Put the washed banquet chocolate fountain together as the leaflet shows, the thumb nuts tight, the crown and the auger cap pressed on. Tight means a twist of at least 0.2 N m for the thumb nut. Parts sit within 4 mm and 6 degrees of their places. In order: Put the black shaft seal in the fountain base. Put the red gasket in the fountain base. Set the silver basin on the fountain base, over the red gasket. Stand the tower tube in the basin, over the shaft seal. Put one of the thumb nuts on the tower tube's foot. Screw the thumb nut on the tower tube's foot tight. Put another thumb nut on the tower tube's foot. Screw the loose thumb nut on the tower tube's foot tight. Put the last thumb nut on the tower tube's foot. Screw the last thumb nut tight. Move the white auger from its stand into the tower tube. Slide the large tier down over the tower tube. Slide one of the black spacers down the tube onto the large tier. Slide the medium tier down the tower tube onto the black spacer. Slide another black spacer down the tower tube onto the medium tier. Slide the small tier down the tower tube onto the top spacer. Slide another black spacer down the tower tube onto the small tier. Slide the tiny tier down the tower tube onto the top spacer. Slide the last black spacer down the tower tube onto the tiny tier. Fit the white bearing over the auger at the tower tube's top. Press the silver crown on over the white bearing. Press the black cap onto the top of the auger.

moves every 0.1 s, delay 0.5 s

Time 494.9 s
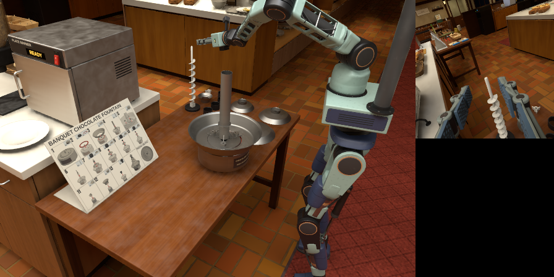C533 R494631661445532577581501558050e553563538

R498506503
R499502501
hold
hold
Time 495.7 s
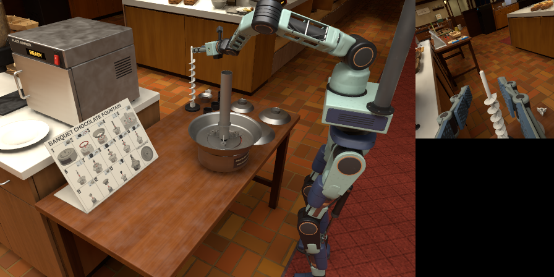C533 R489642669444532577581501558050e548573545

R491505512
R488505514500500500494
R488506515
R488506514
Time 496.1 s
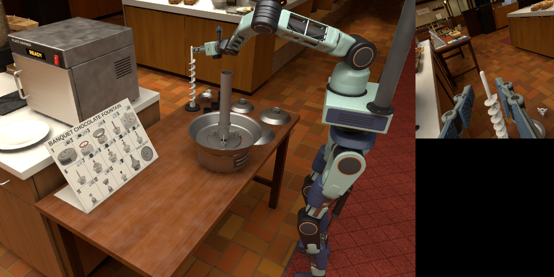C533 R487643671444532577581501558030e548574546

R491505512
R493505510
R494503508
R496502506
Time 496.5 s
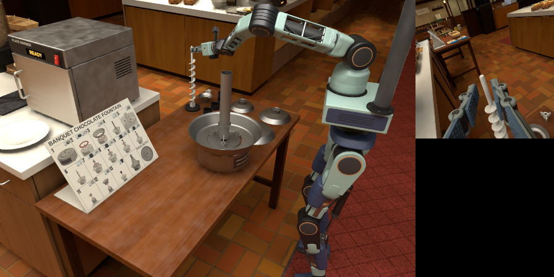C533 R483645677445532577581501558024e547578552

R498501503
hold
hold
hold
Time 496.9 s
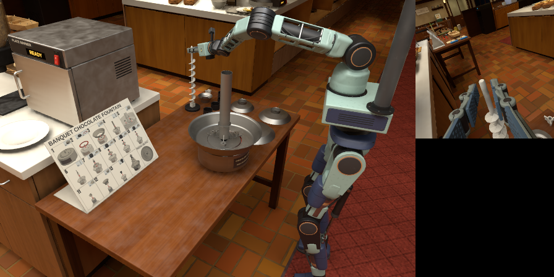C533 R479647681445532577581501558024e546582557

R500500500500500500476
hold
hold
hold
hold
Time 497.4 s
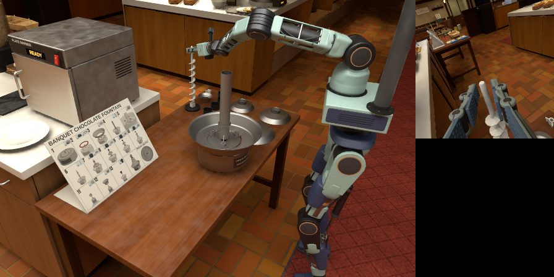C533 R479648682445532577581501558024e546582558

hold
hold
hold
R500499500
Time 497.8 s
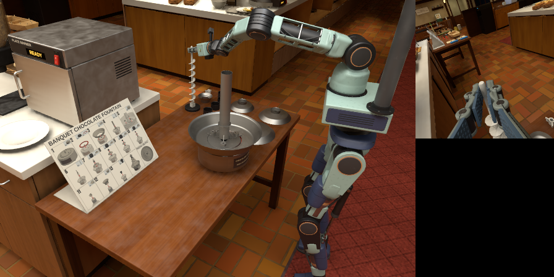C533 R479648682445532577581501558008e546582558

R500497500
R500495500
R500494500
R500493500
R500491500
R500488500
R500487500
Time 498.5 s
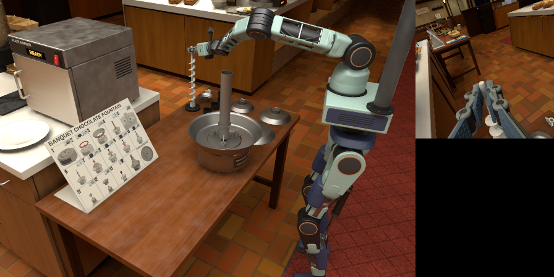C533 R479647682445532577581501558008e546581558

R500485500
R500483500
R501484500
R501486500
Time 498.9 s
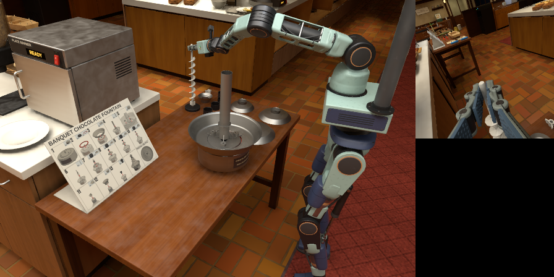C533 R479643682445532577581501558008e547578558

R500490500
R499493500
R500496500
R500498500
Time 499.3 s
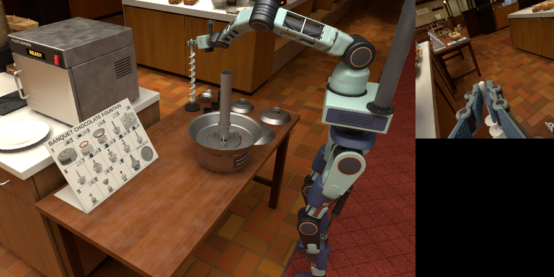C533 R479637682445532577581501558008e549573558

hold
hold
hold
hold
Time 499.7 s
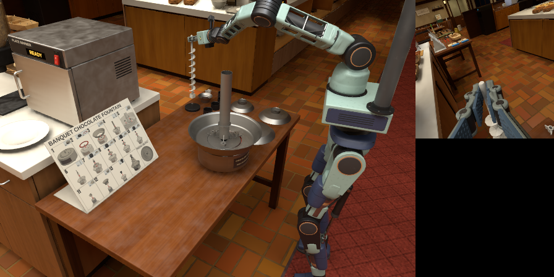C533 R479633682445532577581501558008e550570558

Re504492507
Re508485513
Re510483516
R500500500500499500500e511484518
Re512484519
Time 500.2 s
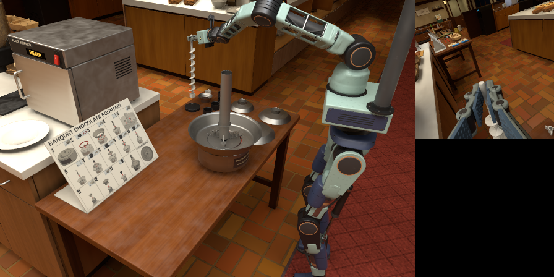C533 R479633682445532577581501558008e550570558

Re513485519
Re513485520
Re514486521
Re515487522
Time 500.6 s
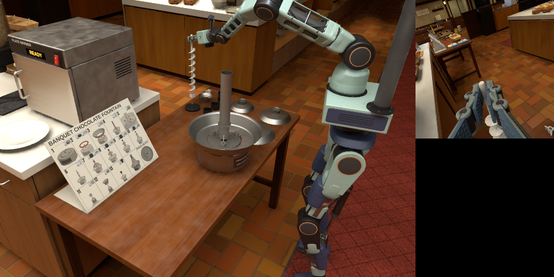C533 R479633682445532577581501558008e554564564

Re516489523
Re516490524
R500498499e514492519
R501494498
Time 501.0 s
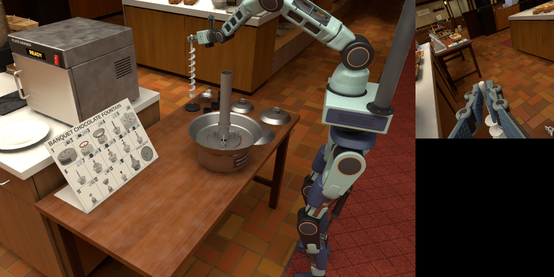C533 R479633682444532577581501558008e559558572

R501490496
R501486496
R501482495
R502479494
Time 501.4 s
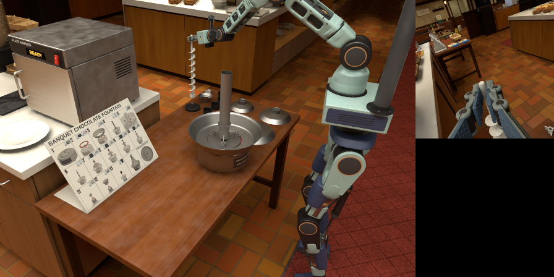C533 R479632682444532577581501558008e565554581

R502475493
R502470492
R502468491
R502468490
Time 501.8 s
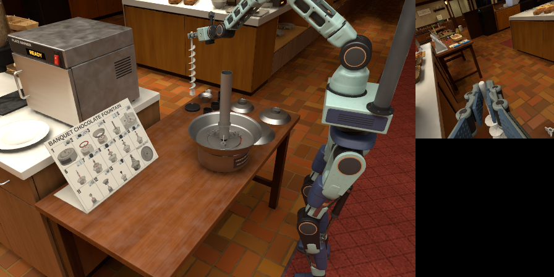C533 R479627680444532577581501559008e568550579

R502468491
R503469490
R504470489
R504470486
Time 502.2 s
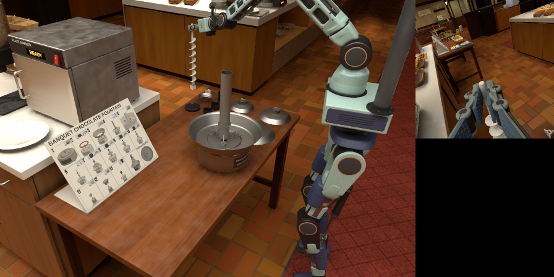C533 R480614677444532577581501559008e572543573

R505472485
R506473483
R506475481500499500500
R506475480
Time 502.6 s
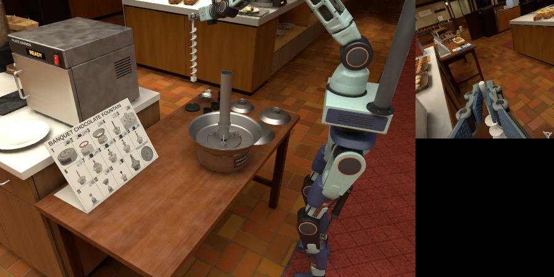C533 R481601672444532577581501559008e576536566

R507477479e516487482
R507478477
R508479476500499500500
R507478475
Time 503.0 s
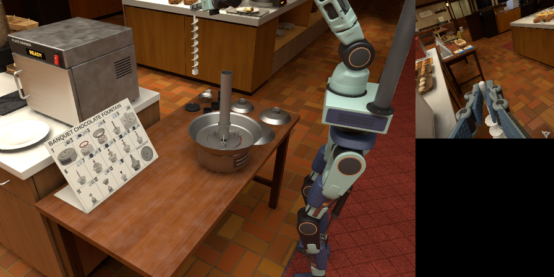C533 R484589665443532576580501559008e582530557

R508479476500499501500
R507478475
R507478476501499500500
R507479476
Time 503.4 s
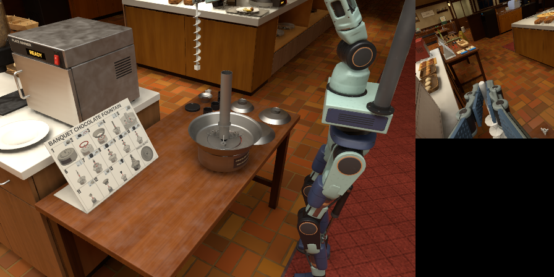C533 R487579655443532575580501560008e590524549

R508479476500499500500
R508478475
R508478475500499500500
R507478476
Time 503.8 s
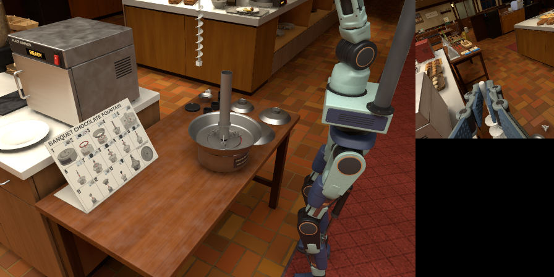C533 R490569644441532574579501562008e600520545

R507479475500499500500
R507479475
R508481475500499501500
R508483474
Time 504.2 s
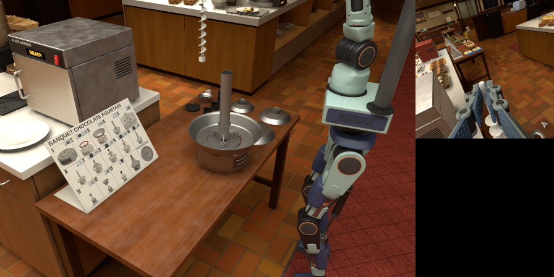C533 R494560633440532574578501563008e613516546

R508486474501499500500
R508488473501498500500
R508490473
R509491474
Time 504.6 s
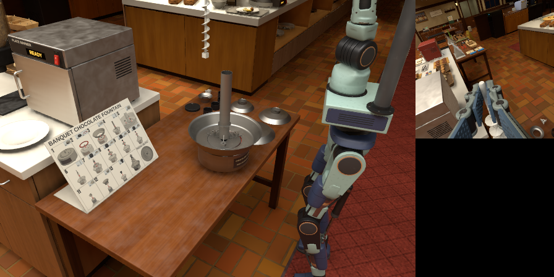C533 R497552622439532573577501564008e624514550

R509493473500499500500
R509495473500498500500
R509495473e511502510
R509495473500499500500
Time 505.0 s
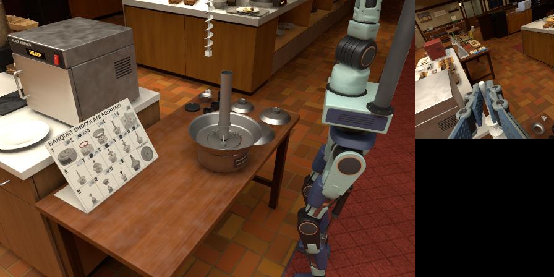C533 R501547610438532572576501565008e632513554

R509496472500499500500
R509496473500499501500
R509496473
R509496474500499500500
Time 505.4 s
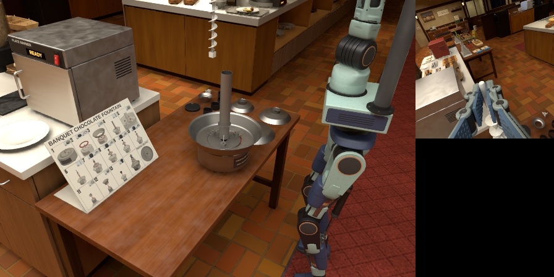C533 R505544598436532570574501567008e638514558

R508496474
R508497475500499500500
R507498477500499500500
R507498479500499500500
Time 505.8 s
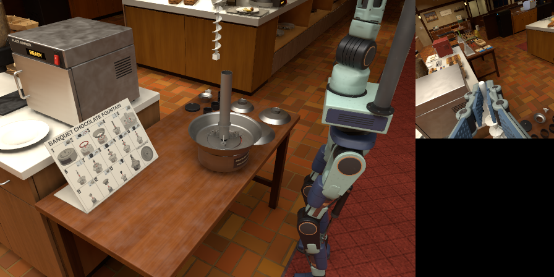C533 R509543586435531569573501568008e640514560

R506499481
R505500482
R505501483
R505502485
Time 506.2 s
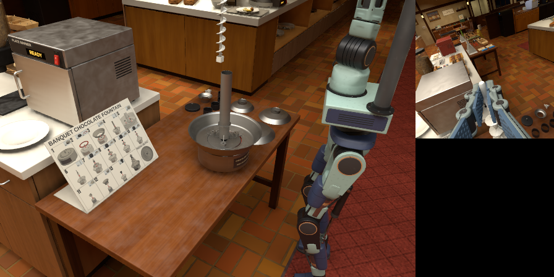C533 R513541575434531568572501569008e641515561

R505502486
R504502488
R503501489
R503501492
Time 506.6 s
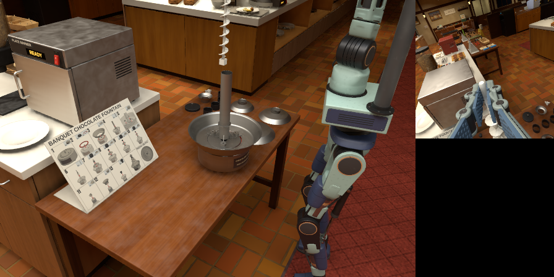C533 R515541567433531568572501570008e641514560

R503501493
R502501495
R501500497
hold
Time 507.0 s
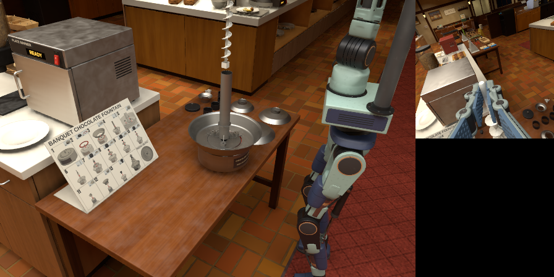C533 R517542562434531568572501570008e640514559

hold
hold
hold
hold
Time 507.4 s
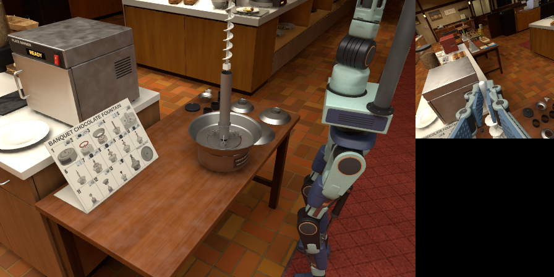C533 R518543559433531568572501570008e640514559

R500501500
R501504500
R501506500
R501505500
R500505500
R500506500
R500506500
R500505500
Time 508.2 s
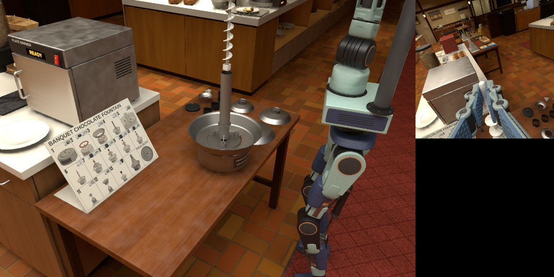C533 R518544559433531568572501570008e640514559

R500505500
R500506500
R500506500
R500505500
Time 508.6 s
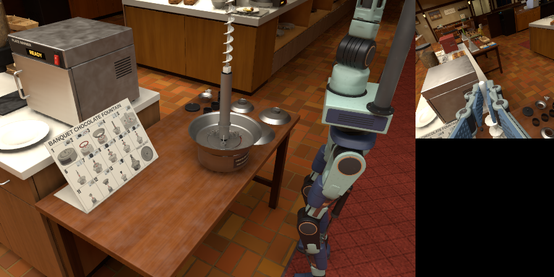C533 R518546559434531568572501570008e640514558

R500505500
R500506500
R500506500
R500506500
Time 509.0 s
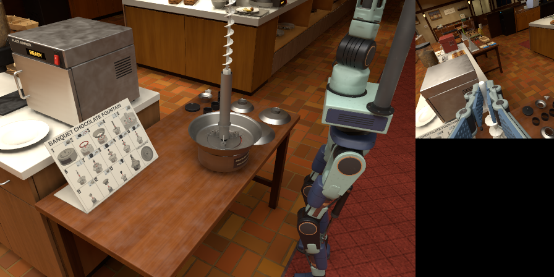C533 R518549559433531568572501570008e640514558

R500505500
R500505500
R500506500
R501506500
